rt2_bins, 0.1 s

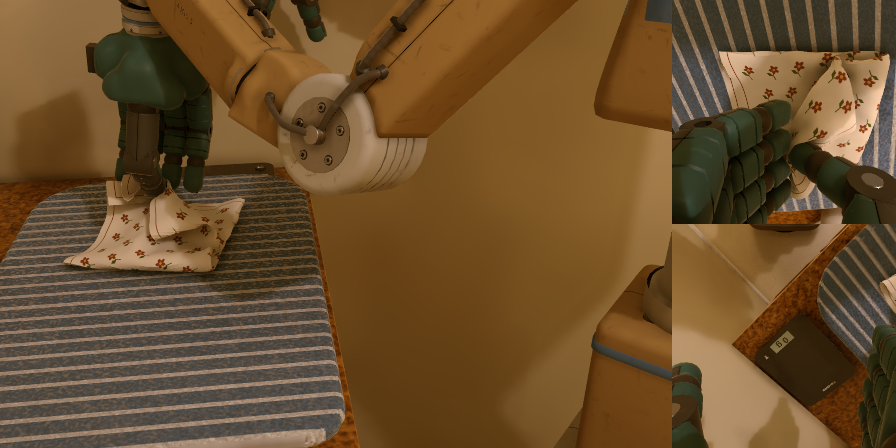R 646 5 266, 0 0 -100, 0 100 0, 156, tips 0 -96 181, 43 93 184, 14 93 184, -14 93 184, -43 93 184. L 589 285 163, 13 0 -99, -55 83 -7, 0, tips 0 18 179, 43 -4 183, 14 -4 183, -14 -4 183, -43 -3 183. Camera -94 785 515, 56 -69 -46, -78 -62 -1

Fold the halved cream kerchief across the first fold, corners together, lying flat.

0 128 128 128 128 128 128 0 128 128 128 128 128 128 128 128 128 128 128 128 128 128 128 129 126 131 129 125 128 255 128 128 128 128 128 128 128 128 128 128 128 128 128 128 128
